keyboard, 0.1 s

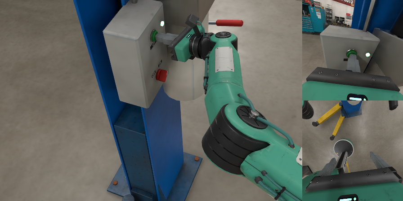R 371 554 801, 0 100 0, 42 0 91, 110. L -42 701 855, -78 21 59, 60 0 80, 0. Camera 2041, -7 75 66, 100 10 0

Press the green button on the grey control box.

L> d7 s3
